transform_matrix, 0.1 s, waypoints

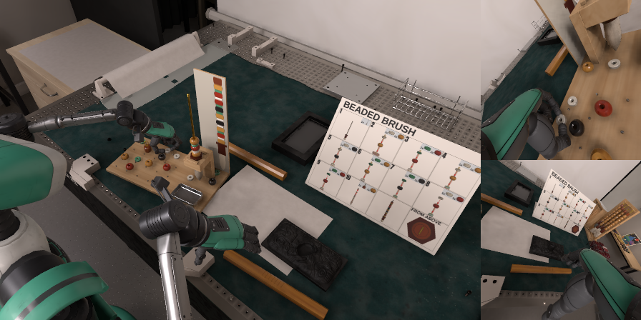R 382 -311 1033, 0 0 -100, 92 -38 0, 96, tips 15 -12 123, 21 106 124, 4 106 125, -13 107 122, -28 104 102. L 618 199 816, 0 0 -100, -90 44 0, 8, tips 18 -30 106, 18 -62 108, 7 -44 65, -10 -41 58, -21 -41 52. Base. Camera 116 -598 1706, 52 47 -72, 66 -75 -1
right matrix: 0.382 0.924 0.001 0.382 0.924 -0.382 -0.003 -0.311 -0.003 0.002 -1.000 1.033; gripper: 0.096; thumb: 0.015 -0.012 0.123; index: 0.021 0.106 0.124; middle: 0.004 0.106 0.125; ring: -0.013 0.107 0.122; little: -0.028 0.104 0.102
left matrix: -0.439 -0.899 0.001 0.618 -0.899 0.439 0.004 0.199 -0.004 0.001 -1.000 0.816; gripper: 0.008; thumb: 0.018 -0.030 0.106; index: 0.018 -0.062 0.108; middle: 0.007 -0.044 0.065; ring: -0.010 -0.041 0.058; little: -0.021 -0.041 0.052
base: 0.000 0.000 0.000

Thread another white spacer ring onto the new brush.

right matrix: 0.374 0.927 0.002 0.382 0.927 -0.374 -0.002 -0.311 -0.002 0.002 -1.000 1.033
left matrix: -0.438 -0.899 0.001 0.618 -0.899 0.438 0.004 0.199 -0.004 0.001 -1.000 0.826; gripper: 0.000; thumb: 0.017 -0.032 0.105; index: 0.019 -0.057 0.106; middle: 0.007 -0.045 0.065; little: -0.021 -0.040 0.053
base: 0.000 0.000 -0.001
